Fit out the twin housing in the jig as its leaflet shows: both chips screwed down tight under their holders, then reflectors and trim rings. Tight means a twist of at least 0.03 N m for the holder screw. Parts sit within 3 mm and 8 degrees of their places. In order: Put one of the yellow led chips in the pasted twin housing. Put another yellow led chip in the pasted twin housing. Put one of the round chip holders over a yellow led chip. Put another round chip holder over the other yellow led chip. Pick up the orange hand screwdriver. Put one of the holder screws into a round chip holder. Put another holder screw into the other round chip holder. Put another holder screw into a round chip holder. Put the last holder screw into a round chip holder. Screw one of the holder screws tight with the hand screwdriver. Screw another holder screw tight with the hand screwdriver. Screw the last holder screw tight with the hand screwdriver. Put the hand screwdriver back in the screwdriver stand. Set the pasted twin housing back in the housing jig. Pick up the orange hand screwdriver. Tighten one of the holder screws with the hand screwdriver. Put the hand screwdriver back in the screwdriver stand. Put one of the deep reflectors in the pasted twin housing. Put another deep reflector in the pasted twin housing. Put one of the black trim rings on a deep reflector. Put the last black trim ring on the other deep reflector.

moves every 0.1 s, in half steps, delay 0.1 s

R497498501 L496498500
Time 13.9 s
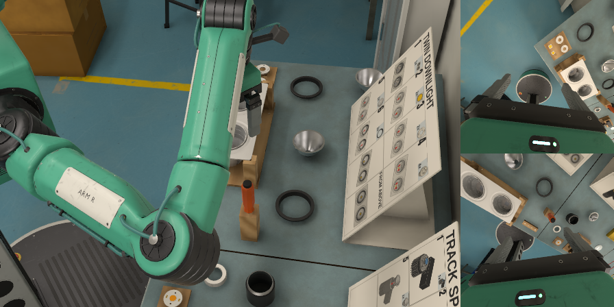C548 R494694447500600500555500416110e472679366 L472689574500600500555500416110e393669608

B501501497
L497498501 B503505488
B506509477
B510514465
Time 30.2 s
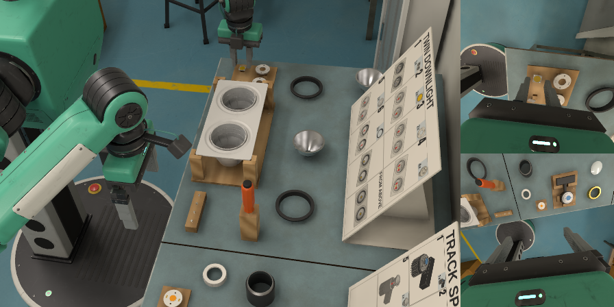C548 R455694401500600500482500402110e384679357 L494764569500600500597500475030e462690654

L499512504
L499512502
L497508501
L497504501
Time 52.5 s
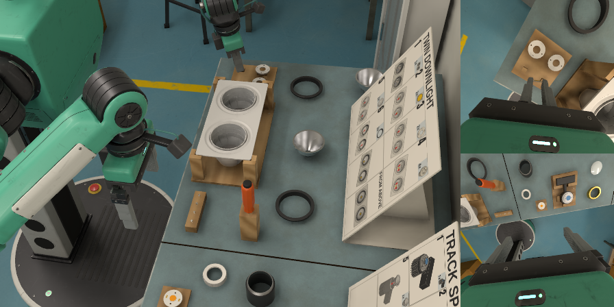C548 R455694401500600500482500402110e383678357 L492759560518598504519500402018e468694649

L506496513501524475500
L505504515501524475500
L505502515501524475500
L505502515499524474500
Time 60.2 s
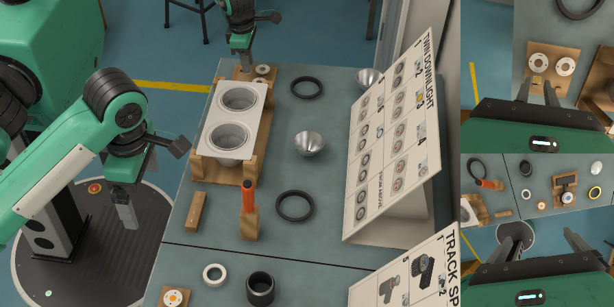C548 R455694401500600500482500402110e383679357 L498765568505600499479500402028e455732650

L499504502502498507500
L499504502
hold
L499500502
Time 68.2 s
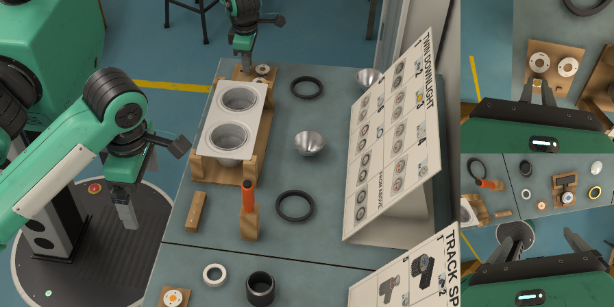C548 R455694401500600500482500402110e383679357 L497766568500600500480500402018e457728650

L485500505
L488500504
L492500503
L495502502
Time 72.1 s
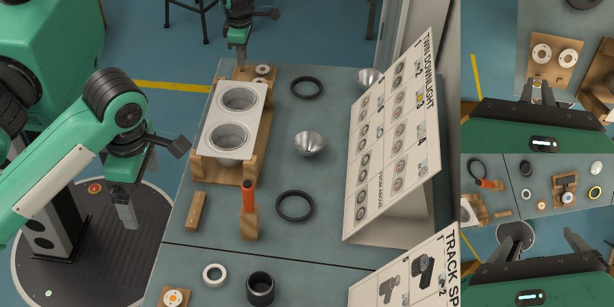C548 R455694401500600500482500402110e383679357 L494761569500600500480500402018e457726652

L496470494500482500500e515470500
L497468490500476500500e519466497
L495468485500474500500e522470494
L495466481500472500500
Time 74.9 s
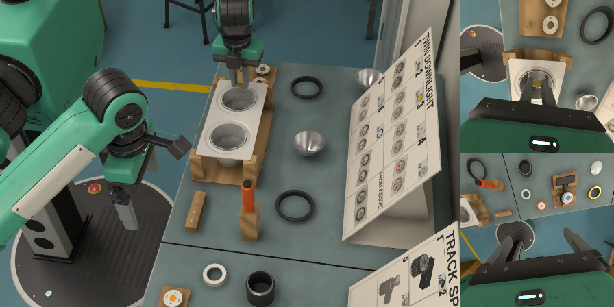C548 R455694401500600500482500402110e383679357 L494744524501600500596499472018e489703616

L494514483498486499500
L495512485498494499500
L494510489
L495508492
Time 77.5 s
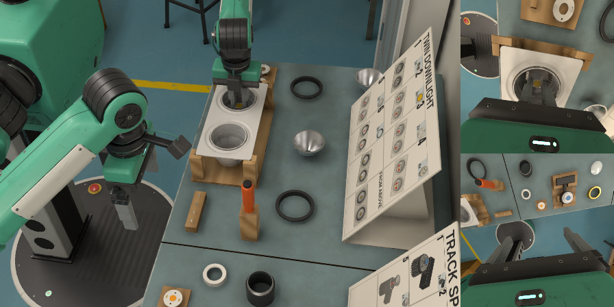C548 R455694401500600500482500402110e383678357 L492756519500600500598500481018e489710612

L499520502
L497518501
L497516501
L497512501
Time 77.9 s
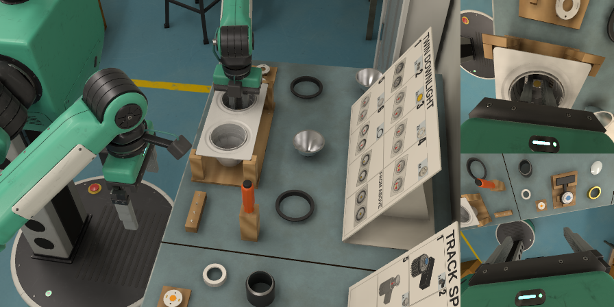C548 R455694401500600500482500402110e383678357 L493761519500600500598500481018e489713612

L499506502
hold
hold
hold
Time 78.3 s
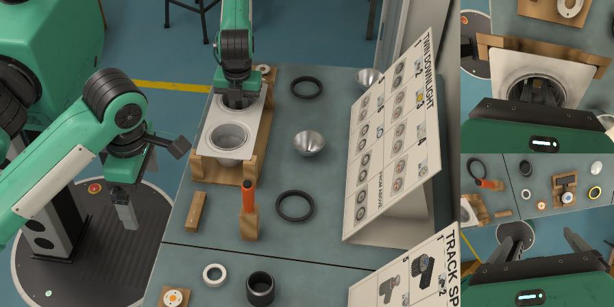C548 R455694401500600500482500402110e383678357 L493763519500600500598500481018e489714612

hold
L497500503
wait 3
L499498502500500500503
hold
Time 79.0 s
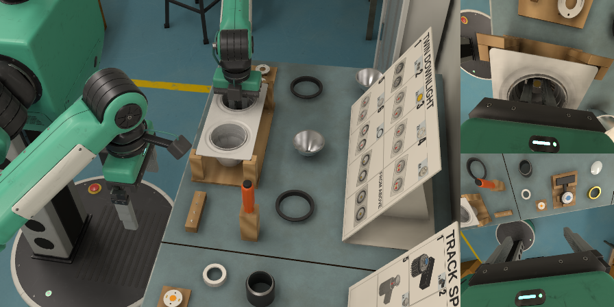C548 R455694401500600500482500402110e383678357 L492763519500600500598500481018e488714612

hold
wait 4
L497496501
L497492501
L499486502
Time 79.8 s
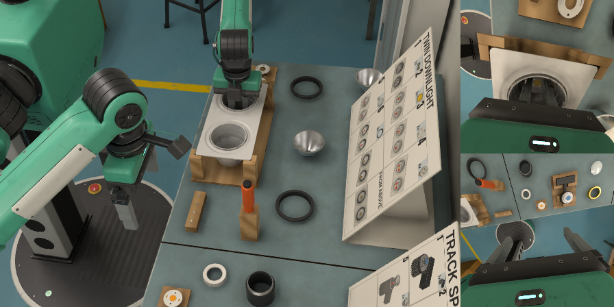C548 R455694401500600500482500402110e383678357 L492763519500600500598500481021e489714612

L499474504
L499462504
L499452502
L500446504
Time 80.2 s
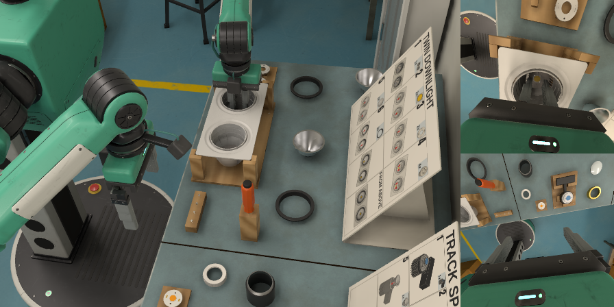C548 R455694401500600500482500402110e383678357 L492757520500600500598500481021e489711612

L501438520e501462513
L504438538
L515456555500498500500
L526480566500496500500
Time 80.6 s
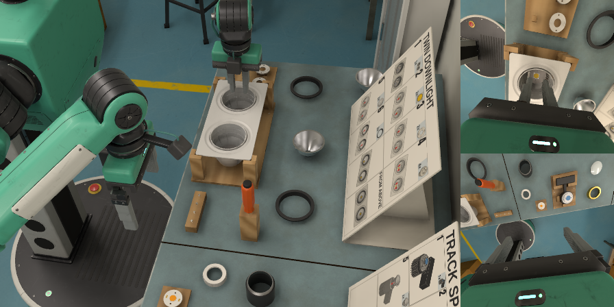C548 R455694401500600500482500402110e383678357 L493745524500600500598500481021e489704615

L537496575500494500500
L546502580500494500500
L542508579500496500500
L530514572500496500500
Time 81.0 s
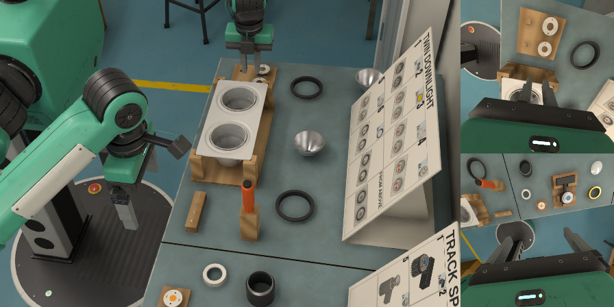C548 R455694401500600500482500402110e383678357 L502744540500600500599500485021e483703628

L518532563500494500500
L510550551
L503558531500496500500
L499556513
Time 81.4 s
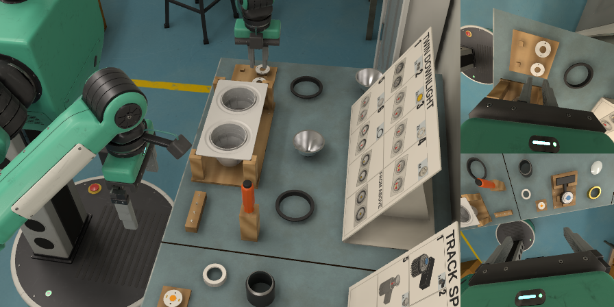C548 R455694401500600500482500402110e383678357 L506752552500600500599500488021e475705639

L499550502501498498500
L497542501
L497522501
hold
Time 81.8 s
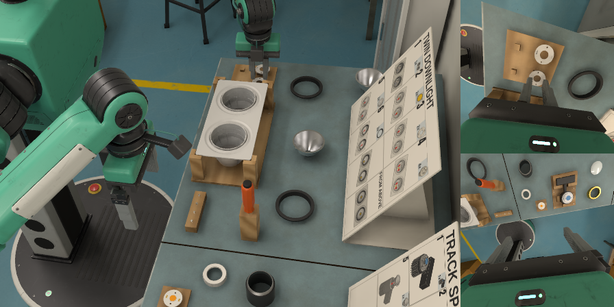C548 R455694401500600500482500402110e383678357 L506762553500600500599500490021e474709640

hold
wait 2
L497502501500500500527
L497506501
L499508502
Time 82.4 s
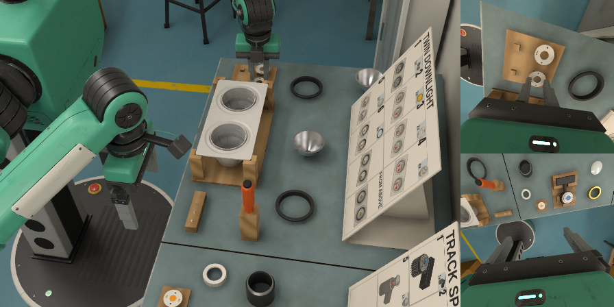C548 R455694401500600500482500402110e383678357 L506763553500600500599500490036e474710640

L499508502
L497510501
L497510501
L499508502
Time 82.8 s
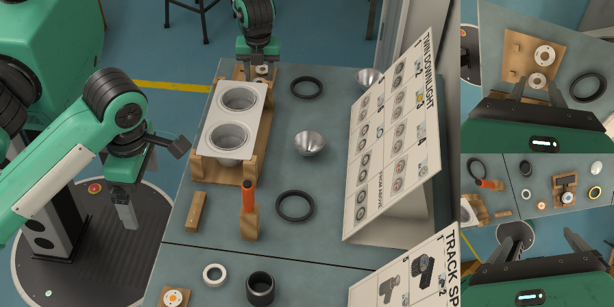C548 R455694401500600500482500402110e383678357 L505765553500600500599500490048e473711640

L500506500
hold
L497500501
hold
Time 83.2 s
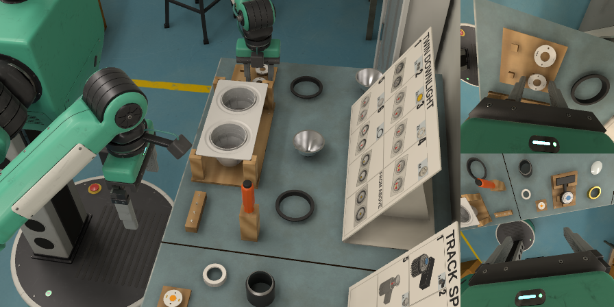C548 R455694401500600500482500402110e383678357 L506766553500600500599500490048e473712640

hold
L497498501500500500497
hold
L500498500500500500497
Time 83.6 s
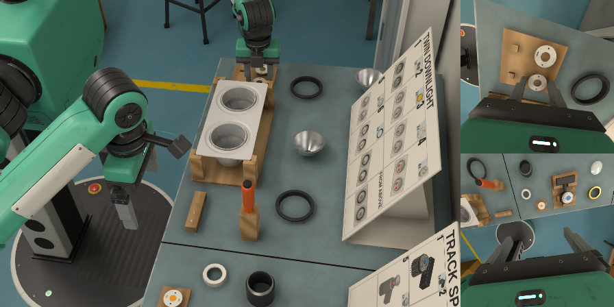C548 R455694401500600500482500402110e383678357 L505766553500600500599500490045e473712640

hold
L499498502500500500497
hold
L497500501500500500497
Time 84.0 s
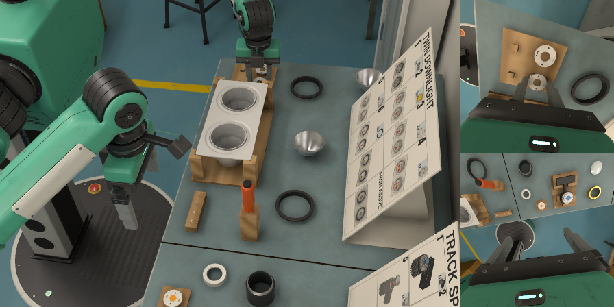C548 R455694401500600500482500402110e383678357 L506766553500600500599500490039e473712640

hold
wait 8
L499488502
L497476501
L497466501
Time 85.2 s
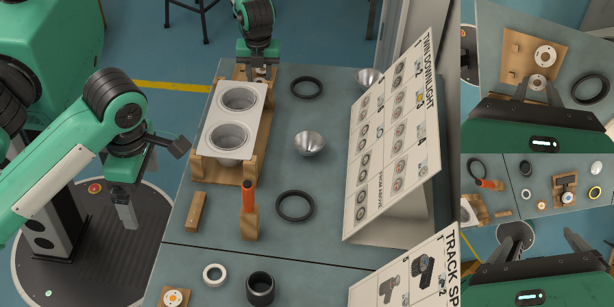C548 R455694401500600500482500402110e383678357 L505766553500600500599500490038e473711640

L497462501
L499460502
L500456500
L497452492
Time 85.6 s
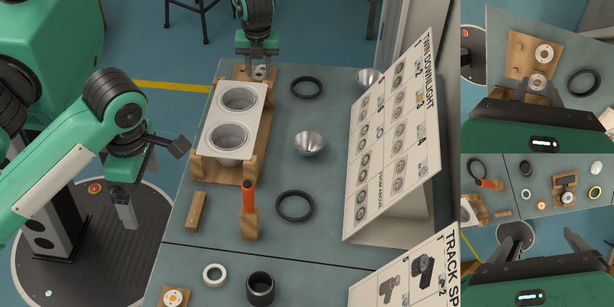C548 R455694401500600500482500402110e383678357 L505758553500600500599500490038e474709640

L497448481e517476483
L493450469500502500500
L491454462
L486464458500502500500
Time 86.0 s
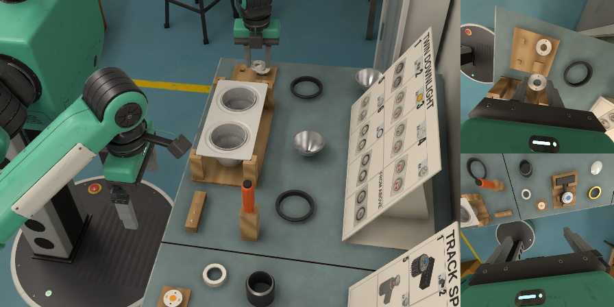C548 R455694401500600500482500402110e383678357 L505748549500600500599500489038e477704637

L485476456500504500500
L478486451
L474488447
L469490443498502499500
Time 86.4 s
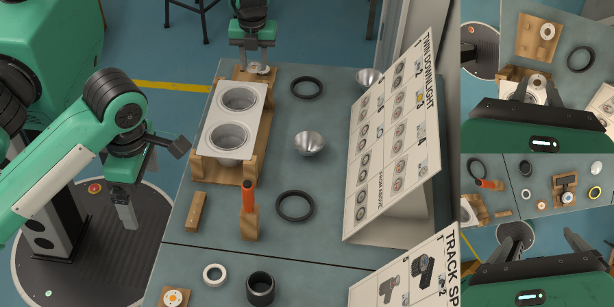C548 R455694401500600500482500402110e383678357 L502743539500600500599500487038e483702629

L466492439
L465494437498504499500
L468496438
L474498440500502500500e523494440
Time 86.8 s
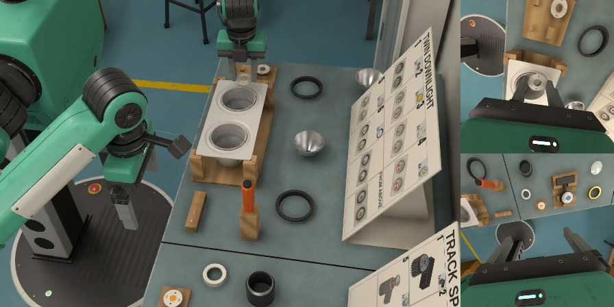C548 R455694401500600500482500402110e383678357 L495741526500600500599500485038e488703617

L476498441500502500500
L480500441
L483502440497502501500
L487502441
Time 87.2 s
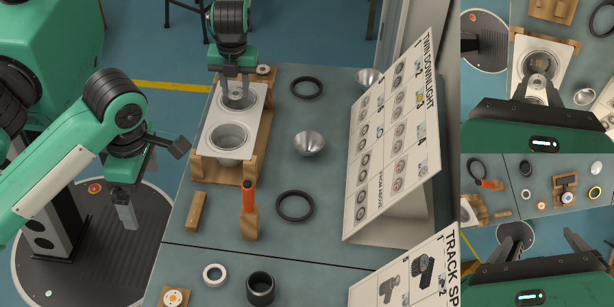C548 R455694401500600500482500402110e383679357 L491741513500600500599500484038e493702605

L490502444500502500500
L489502446500504500500
L489502451
L491504456498502499500
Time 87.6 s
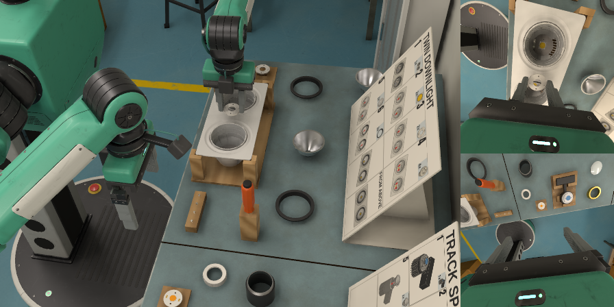C548 R455694401500600500482500402110e383679357 L488742500500600500598500482038e495702592

L491506462
L492510467
L492516471
L494518478
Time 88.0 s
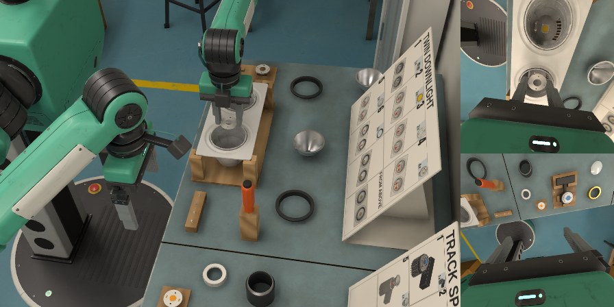C548 R455694401500600500482500402110e383679357 L487744491500600499598500481038e496703583

L496516483
L495510490
hold
hold
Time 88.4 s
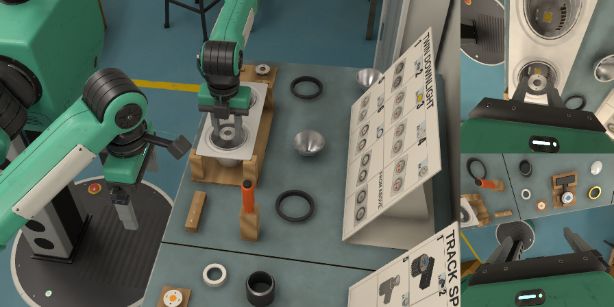C548 R455694401500600500482500402110e383679357 L486747487500600499598500481038e496705579

hold
L500504504
L500510504
L501516503501500498500
L501518503
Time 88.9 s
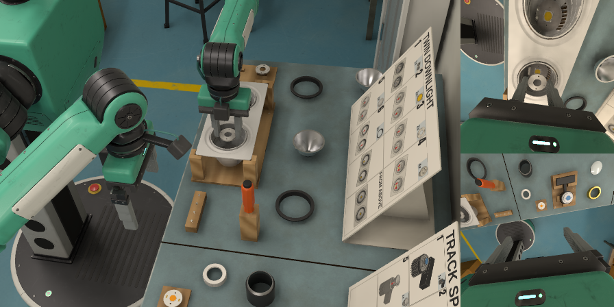C548 R455694401500600500482500402110e383679357 L486749487500600499598500481038e496705580

L499520502
L499522504
L499524504
L499524504
